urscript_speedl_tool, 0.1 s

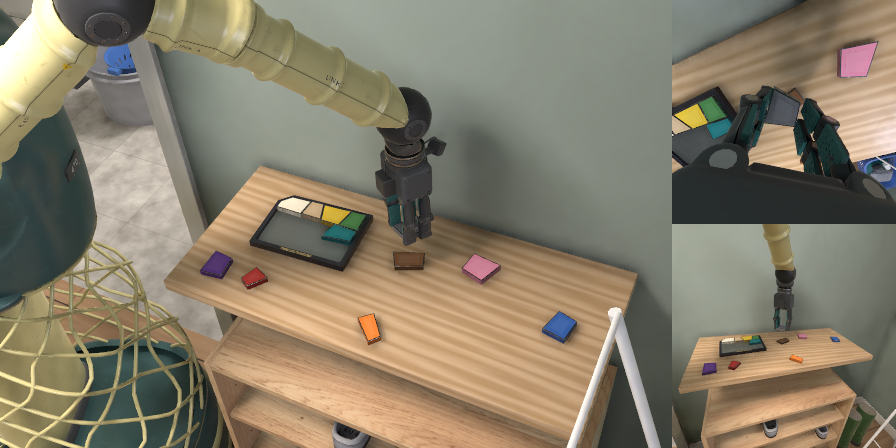R 28 991 980, 1 100 0, 42 0 -91, 40. Base. Camera 1076, -7 71 70, 100 10 0

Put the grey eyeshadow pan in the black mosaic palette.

speedl(in_tool([-0.121, -0.108, 0.008, -0.03, -0.01, 0.69]), a=5)
rq_move(173)
set_base([0.000, 0.000, 0.00])
